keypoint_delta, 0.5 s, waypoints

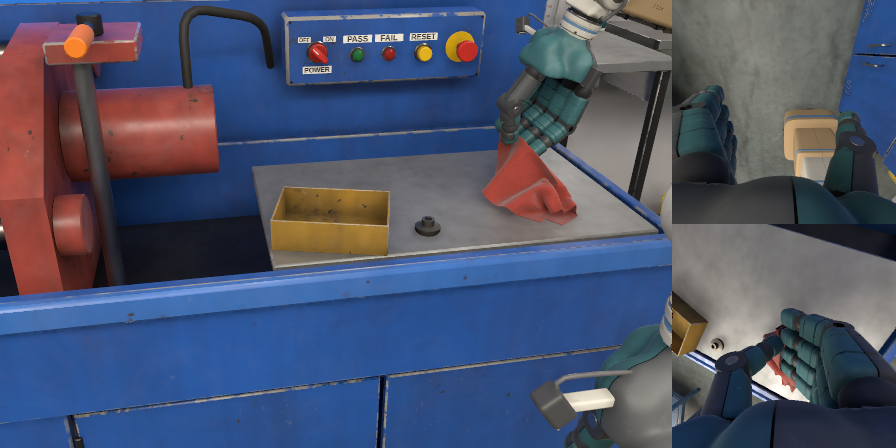R 312 388 1084, -35 93 8, 82 26 51, 0, tips 0 -14 180, 43 6 184, 14 6 184, -14 6 184, -43 6 184. L 243 448 349, 0 100 0, -20 0 98, 156, tips 0 97 180, 43 -93 183, 14 -93 183, -14 -93 183, -43 -93 183. Camera 495, 0 46 89, 100 -1 0

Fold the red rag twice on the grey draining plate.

R531524521446465483441474485t500519491i500491496m500491496r500491496l500491496 L501500500
